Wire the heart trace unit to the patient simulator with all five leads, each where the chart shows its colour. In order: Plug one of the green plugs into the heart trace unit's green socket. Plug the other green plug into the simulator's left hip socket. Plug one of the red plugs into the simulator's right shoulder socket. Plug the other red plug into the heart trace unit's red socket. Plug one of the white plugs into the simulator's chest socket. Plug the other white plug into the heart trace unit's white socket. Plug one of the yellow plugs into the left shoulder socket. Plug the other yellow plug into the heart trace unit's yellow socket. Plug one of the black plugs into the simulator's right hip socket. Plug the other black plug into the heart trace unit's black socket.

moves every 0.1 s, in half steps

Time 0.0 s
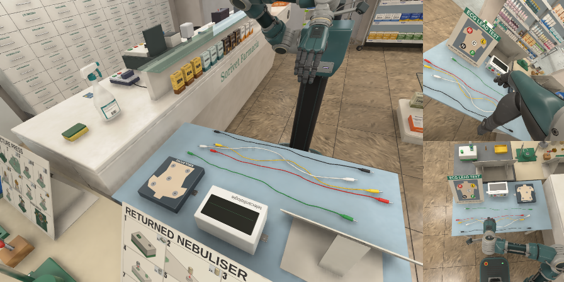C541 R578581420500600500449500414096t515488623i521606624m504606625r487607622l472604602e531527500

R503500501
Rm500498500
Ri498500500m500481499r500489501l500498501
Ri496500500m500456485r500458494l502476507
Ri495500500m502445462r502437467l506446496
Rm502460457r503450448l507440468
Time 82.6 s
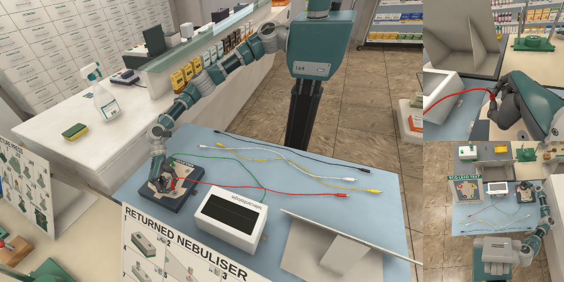C541 R447652362555575464446499416001t516534606i519556608m507545563r490543556l478542550e480602467

R503504501t502509495
R503506501503500498500
R503508501503500498500
R503506501505500497500
R503506501
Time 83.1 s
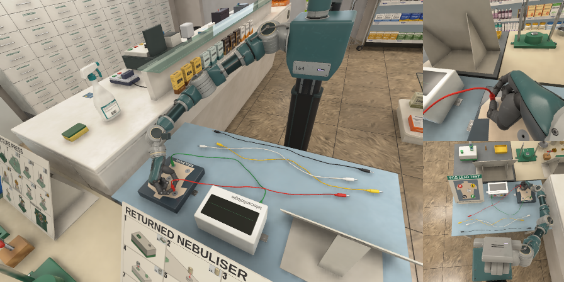C541 R447654362557575466446503416001t516534606i519556608m507545563r490543556l478542550e480602465

R501504502502500499500
hold
hold
hold
Ri501491495
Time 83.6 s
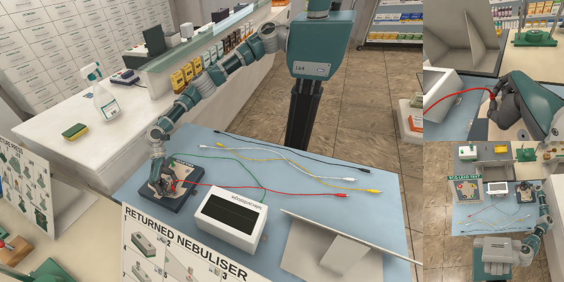C541 R447655362557575467446504416001t516534606i519556608m507545563r490543556l478542550e480602464

R504500502
R505502504
R505502504
R504502502
R503502501
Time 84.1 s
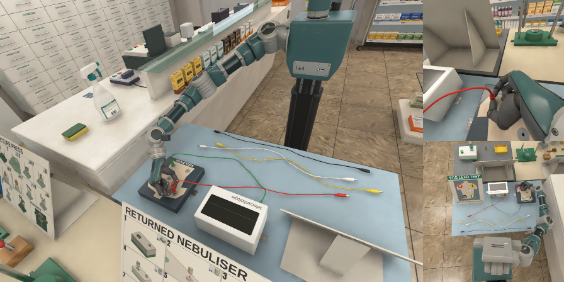C541 R447656362557575467446504416001t516534606i519556608m507545563r490543556l478542550e481602464

R503502501
R503502501
R504504502
R506506501t502511494i502490494
Ri501490494
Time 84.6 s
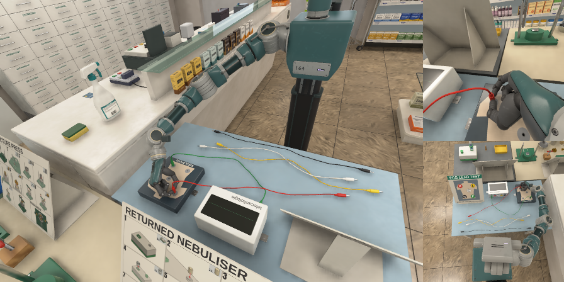C541 R447657362557575467446504416000t517535606i522556608m507545563r490543556l478542550e481603463

R504504500t502512494i500488493
R503504501t502514493i500487492
Rt503516491i503484490
R504506502t502518489i502483488
Rt503520488i504481487
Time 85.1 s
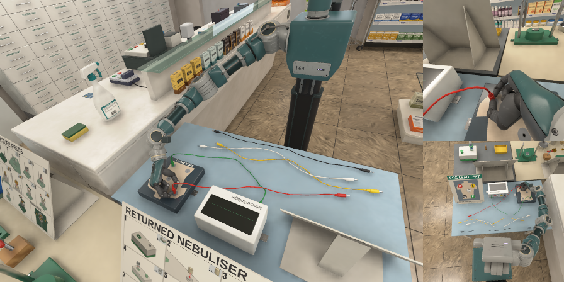C541 R447658362557575466446503416001t517535606i519556608m507545563r490543556l478542550e481603462

R504504502
R506504501
hold
R506506501
hold
R506508501
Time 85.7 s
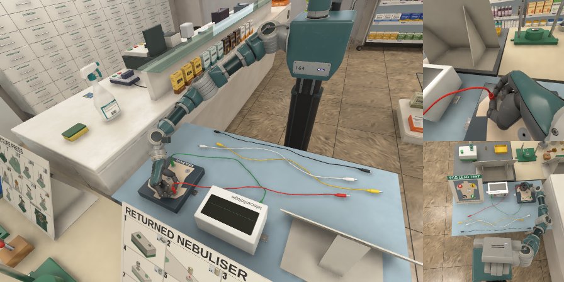C541 R447658362557575466446503416001t517535606i519556608m507545563r490543556l478542550e482603462

R506508501
R506510501
hold
R506510501
R506510501
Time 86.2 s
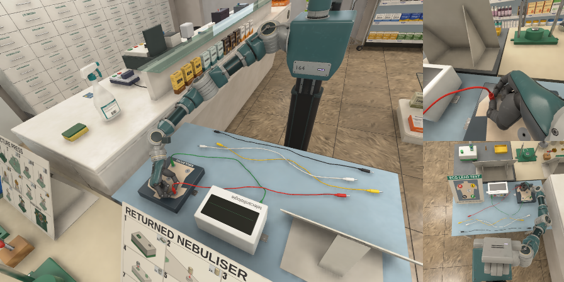C541 R447659362557575466446503416001t517535606i519556608m507545563r490543556l478542550e482603461

R507512503
hold
R507514503
hold
hold
hold
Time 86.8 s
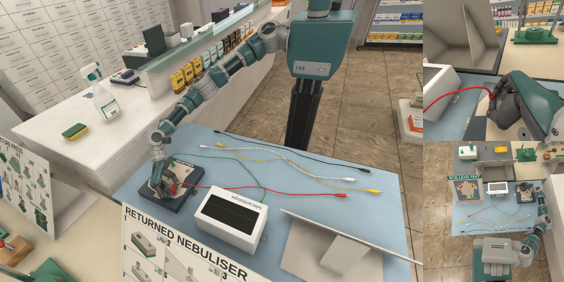C541 R447659362557575466446503416001t518535606i519556608m507545563r490543556l478542550e482604461

R506510501504500502500
R507510503505500504500
R507508503506500506500
R507508503506500506500
R507506503505498508500
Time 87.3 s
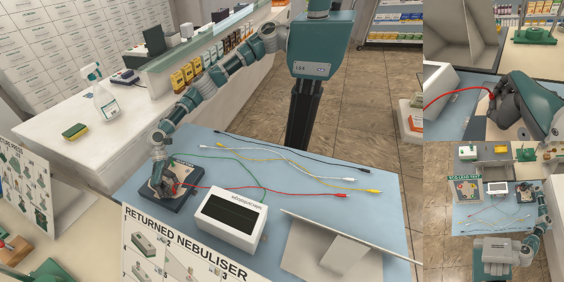C541 R447659362554578468446504416001t518535606i519556608m507545563r490543556l478542550e481603462

R507508503505498508500
R505508504505500508500
R505508504507500507500
hold
hold
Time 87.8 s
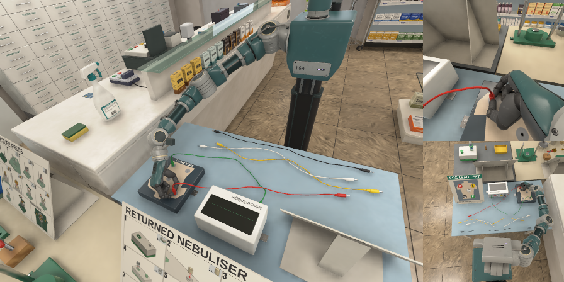C541 R447660362550582472446504416001t518535606i519556608m507545563r490543556l478542550e480602463

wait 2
R505508504
hold
R505510504
R505512504
hold
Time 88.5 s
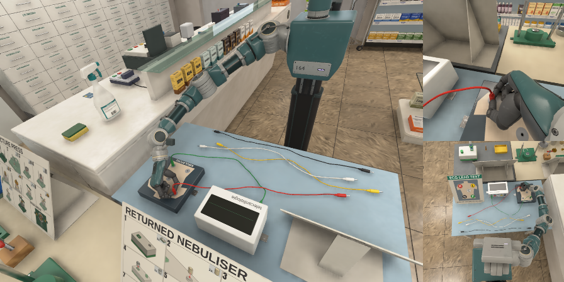C541 R447660362550582472446504416001t518535606i519556608m507545563r490543556l478542550e480602463

hold
R505510504t501519488
R505508504
R505506504
R504504502501500502500
R502502503
R502500503
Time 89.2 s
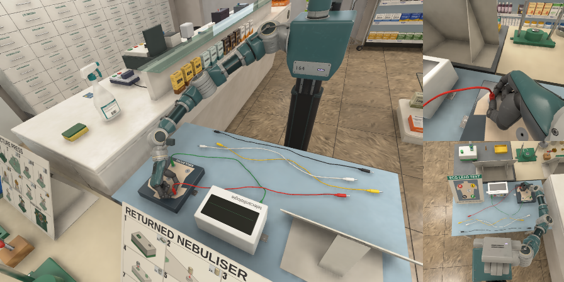C541 R447660362550582472446504416000t517535606i519556608m507545563r490543556l478542550e480602463

R502498503
hold
hold
R504498502
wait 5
R504496502
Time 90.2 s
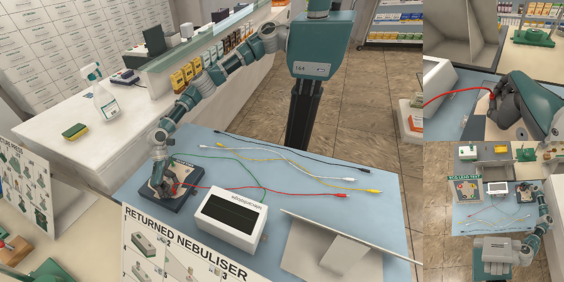C541 R447660362549582472446504416000t517535606i519556609m507545563r490543556l478542550e480601464

hold
R505494504
hold
hold
R504494502i504481485
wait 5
R504498502
hold
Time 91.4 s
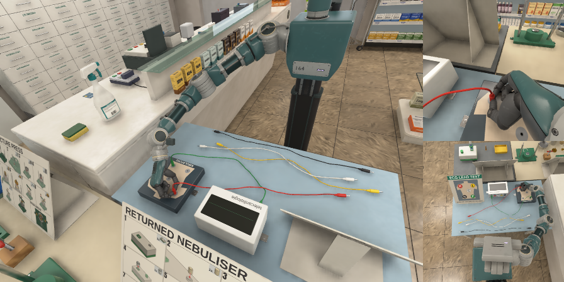C541 R447660363549582472446504416000t516535606i519556609m507545563r490543556l478542550e480601464

hold
hold
Rt501512493i502487492
Rt500502499i500497499
Rt500499500i500501500
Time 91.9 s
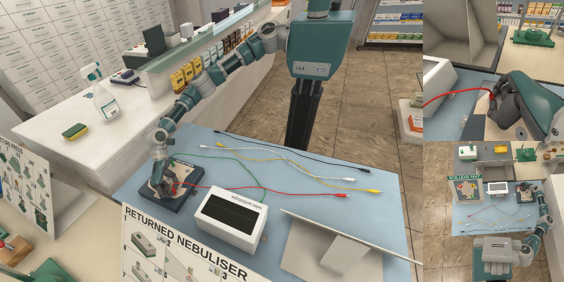C541 R447660363549582472446504416000t516535606i519556609m507545563r490543556l478542550e480601464

R506496501t500498500i499502500
Rt500497500i499502500
Rt500497500i499502500
Rt501493500i499509499m500499503r500498502l500499502
Rt501495500m500499507r500499503l500498505
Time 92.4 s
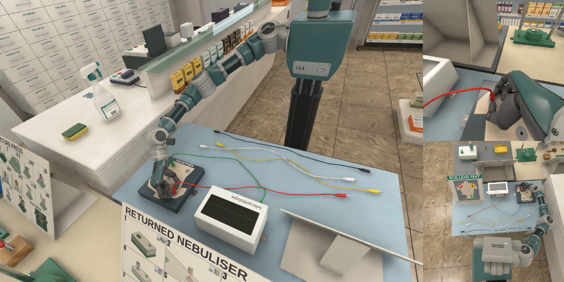C541 R447660363549582472446504416010t516529606i518563609m507544565r490542557l478541552e480601464

Rt501497500i499505499m500498507r500500505l500499504
Rm500500506r500499506l501499505
Rt500501500m500500505r500499503l501499504
Rr500500502l501499504
R503496501r500500502l500500502
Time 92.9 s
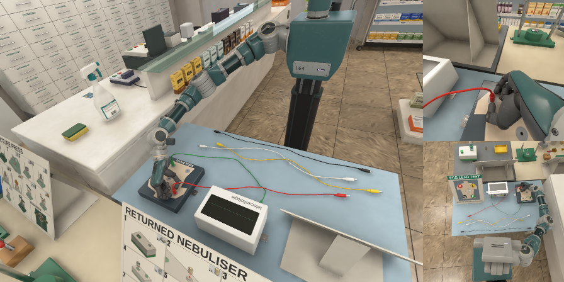C541 R447659363549582472446504416011t517528606i517566608m507543574r490541563l479539559e480601464

R499492503
R496486505r500500502
R494480509r500500502
R494476509
R493476507r500499501
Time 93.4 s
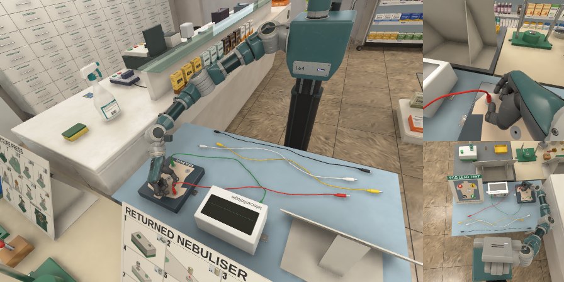C541 R445656364549582472446504416011t517529606i517566608m507543574r490541566l478539559e479600465

R494480506
R496484505
R498488504
hold
hold
hold
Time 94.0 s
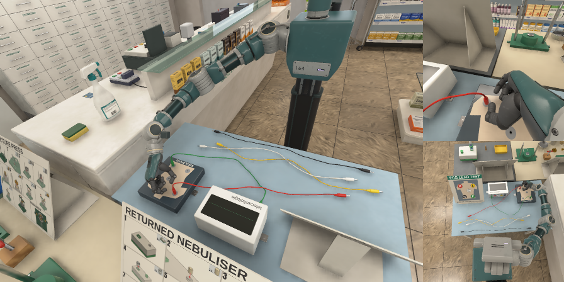C541 R443653365549582472446504416011t517529606i517566608m507543574r490540566l478539559e478599466

R510484508
R515466516500498500500
R525444524501496502500
R534434528499496503500
R546434523499494503500
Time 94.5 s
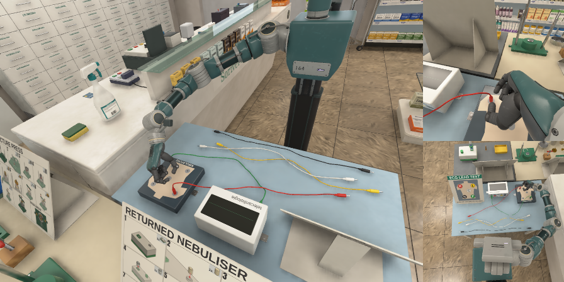C541 R448642369549583473448503415011t517529606i517566608m507543574r490540566l478539559e476595475

R554442518501494502500
R566458507501494502500e492476531
R579474501501494502500
R590486497499492503500
R597494495499492503500
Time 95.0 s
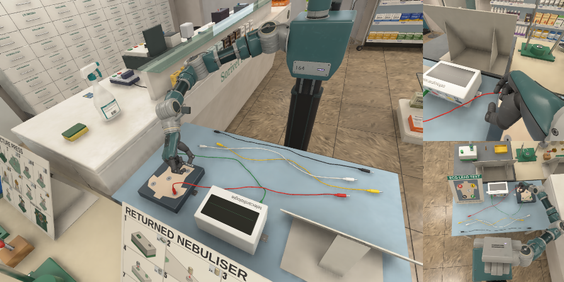C541 R467634370548584476453502412011t517529606i517566608m507543574r490540566l478539559e474589484

R599498496501492502500
R598498497501492502500
R596496498499492503500
R596498498499492503500
R595500496501494502500e501500490
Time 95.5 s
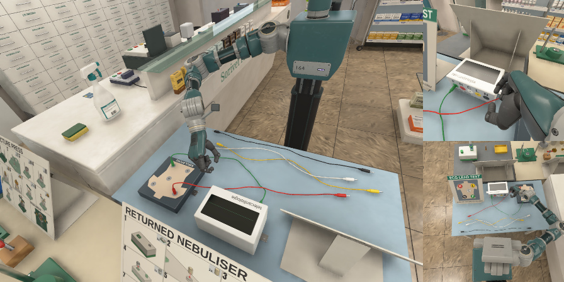C541 R491634369548585480458501409011t517529606i517566608m507543574r490540566l478539559e474590485

R596500493501494502500
R596500493499492503500
R597500495499492503500
R597500495501492502500
R596498493501492502500
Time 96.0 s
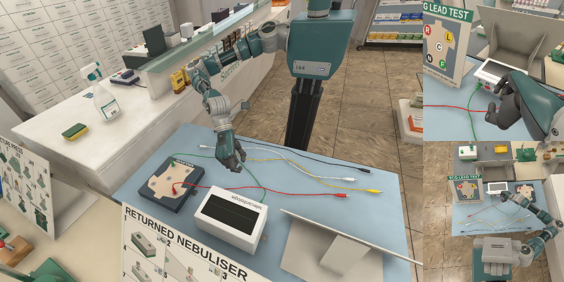C541 R514635368547586483464501407011t517529606i517566608m507543574r490540566l478539559e475593479

R596502493500494504500
R597504495500494504500
R597510495499494503500e514524455
R593516493501492502500
R590522488501492502500
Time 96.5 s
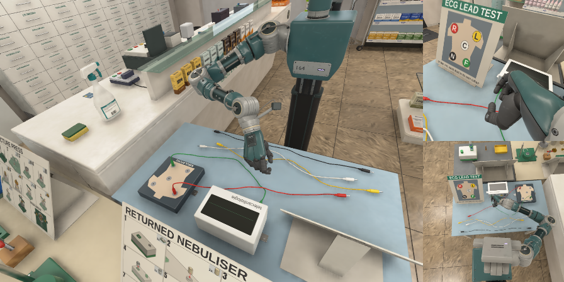C541 R538637366546588486469501405011t517529606i517566608m507543574r490540566l478539559e478599468

R587528484499494503500
R587532484500494504500
R587532484500494504500
R586534483499494503500
R586536483499494503500e543534449
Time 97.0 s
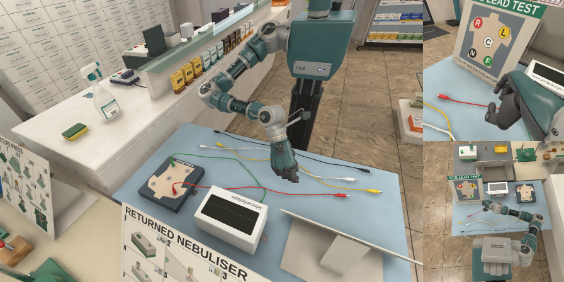C541 R559646361544589489475500403011t517529606i517566608m507543574r490540566l478539559e488610454

R586532483499494503500
R586530483499492503500
R589532483501492502500
R589534483499494503500
R588536486499494503500e559526455
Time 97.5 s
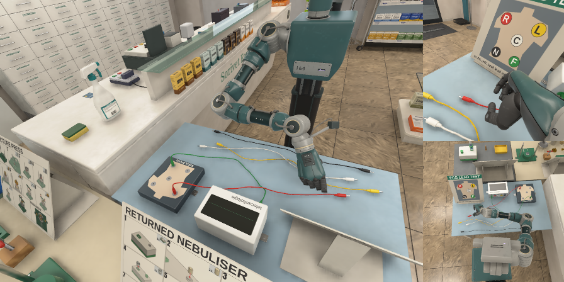C541 R581654357543590492481500402011t517529606i517566608m507543574r490540566l478539559e501618442

R585540488500494504500
R579544490
R569550493
R544550498
R518542498
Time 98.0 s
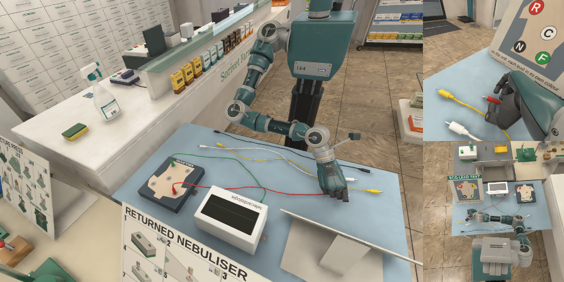C541 R596666354542591493483500401011t517529606i517566608m507543574r490540566l478539559e515625435

R503524498
hold
hold
R501500502
hold
hold
hold
R500500500
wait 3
R501502502
